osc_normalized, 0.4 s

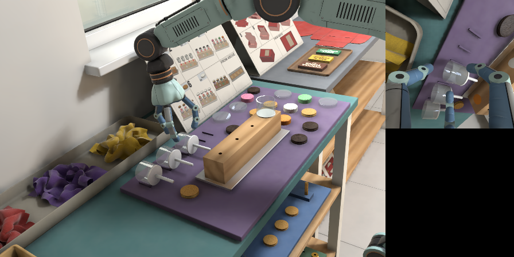R 587 202 76, -21 0 -98, -98 2 21, 74, tips 0 -45 147, 39 23 146, -39 22 146. Base. Camera -99 985 651, 55 -68 -48, -81 -58 -10

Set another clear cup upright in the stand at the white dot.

[-0.003, 0.001, -0.164, 0.001, -0.001, 0.014, -0.05, 0.000, 0.000, 0.000, 0.000, 0.000, 0.000, 0.000, 0.000, 0.000, 0.000, 0.000, 0.000]
